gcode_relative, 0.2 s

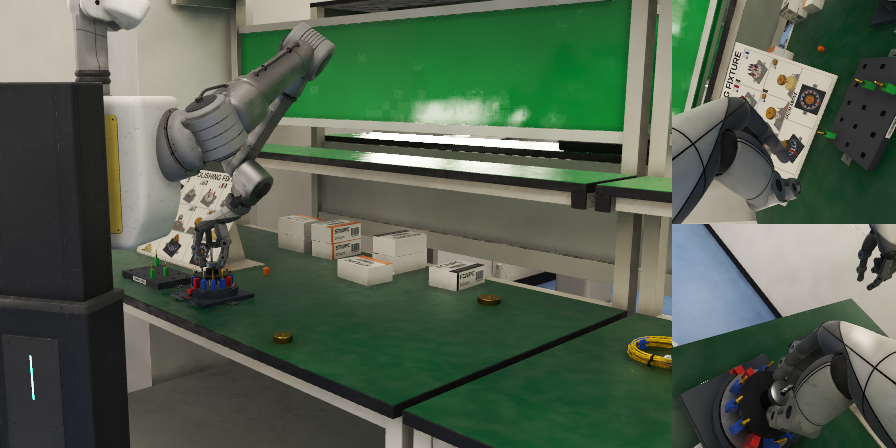R 450 -43 91, -3 0 -100, 6 100 0, 29, tips 15 28 134, 26 73 135, 7 73 135, -11 43 71. L 558 302 180, 44 26 -86, -64 76 -9, 10, tips 15 -32 134, 17 -70 135, 7 -47 80, -11 -44 71. Base. Camera -1227 -861 515, 94 28 -18, 28 -96 0

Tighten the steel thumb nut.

T1 G91 G1 X0.1 Y0.3 Z0.0 A0.0 B0.0 C0.0 S19.7
T1 M100 (thumb) 0.6 2.7 0.0
T1 M100 (index) 0.0 -3.8 0.0
T1 M100 (middle) 0.0 -1.7 0.0
T2 G91 G1 X0.0 Y0.0 Z0.0 A0.0 B0.0 C0.0 S10.3
